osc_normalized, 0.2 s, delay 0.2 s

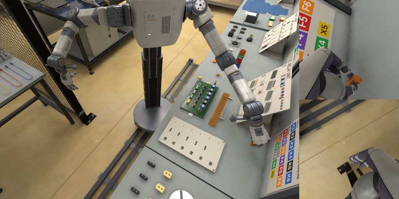R 62 -582 102, -66 24 -71, 67 -24 -71, 96, tips 15 -12 123, 21 106 124, 4 106 125, -13 107 122, -28 104 102. L 713 424 54, 5 34 -94, -99 15 0, 2, tips 15 -33 124, 18 -57 126, 6 -44 69, -10 -40 61, -21 -40 55. Base. Camera 984 -191 910, -62 9 -78, 17 99 -2

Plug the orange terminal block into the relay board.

[0.000, 0.000, 0.000, 0.000, 0.000, 0.000, -1.00, 0.000, 0.000, 0.000, 0.000, 0.000, 0.000, 0.000, 0.000, 0.000, 0.000, 0.000, 0.000, 0.000, 0.000, 0.000, 0.000, 0.000, 0.000, 0.000, 0.000, 0.000, 0.99, 0.000, 0.000, 0.000, 0.000, 0.000, 0.000, 0.000, 0.000, -0.009, 0.000, -0.003, -0.009, -0.002, -0.005, -0.007, 0.000, 0.000, 0.000]
